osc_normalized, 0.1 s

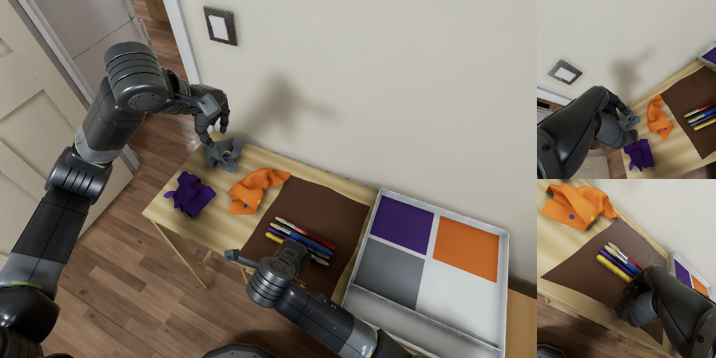R 420 -6 859, 0 0 -100, 100 0 0, 14, tips 15 26 124, 15 67 126, 6 43 74, -10 41 66, -22 40 59. L 498 191 1184, 0 0 -100, -100 0 0, 18, tips 15 -23 125, 15 -68 126, 6 -43 75, -10 -40 66, -21 -39 59. Base. Camera 182 -123 1613, 50 31 -81, 47 -88 -5

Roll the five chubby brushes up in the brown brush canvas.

[0.000, 0.000, 0.000, 0.000, 0.000, 0.000, 0.71, 0.000, 0.000, 0.000, 0.000, 0.000, 0.000, 0.000, 0.000, 0.000, 0.000, 0.000, 0.000, 0.000, 0.000, 0.000, 0.000, 0.000, 0.000, 0.000, 0.000, 0.000, 0.99, 0.000, -0.015, 0.003, 0.000, -0.007, 0.003, 0.000, 0.000, 0.000, 0.000, 0.000, 0.000, 0.000, 0.000, 0.000, 0.000, 0.000, 0.000]
